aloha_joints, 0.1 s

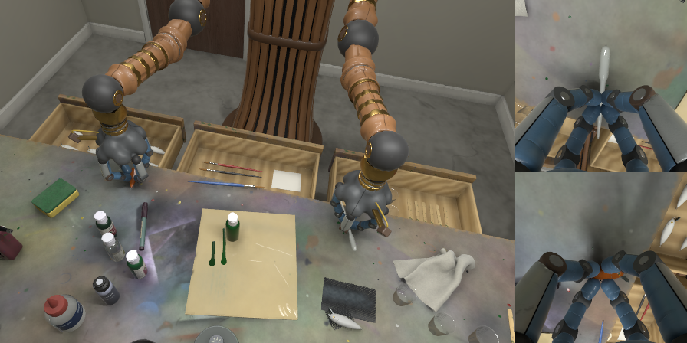R joints 1 60 11 41 -9 -100 -156, 908 -297 189, 0 1 -100, -85 53 1, 14, tips 0 -16 174, 19 -4 175, -4 17 175, -18 3 175. L joints -2 63 23 36 -20 -96 146, 916 310 190, 0 0 -100, 92 -39 0, 6, tips 0 13 177, 12 1 177, 1 -13 177, -12 0 177. Torso joints 406. Camera 1433 115 985, -61 -7 -79, -20 98 6
[-0.035, 1.105, 0.398, 0.629, -0.357, -1.683, 2.546, 0.03, 0.000, 0.013, 0.177, 0.012, 0.001, 0.177, 0.001, -0.013, 0.177, -0.012, 0.000, 0.177, 0.010, 1.048, 0.187, 0.708, -0.149, -1.740, -2.716, 0.07, 0.000, -0.016, 0.174, 0.019, -0.004, 0.175, -0.004, 0.017, 0.175, -0.018, 0.003, 0.175, 0.406]

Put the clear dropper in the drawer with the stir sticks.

[-0.039, 1.099, 0.397, 0.700, -0.359, -1.749, 2.526, 0.00, 0.000, 0.008, 0.175, 0.005, 0.000, 0.173, 0.000, -0.005, 0.173, -0.005, 0.000, 0.173, 0.016, 1.048, 0.182, 0.766, -0.147, -1.799, -2.727, 0.00, 0.000, -0.007, 0.169, -0.001, 0.006, 0.162, 0.005, 0.000, 0.164, 0.000, -0.006, 0.163, 0.406]
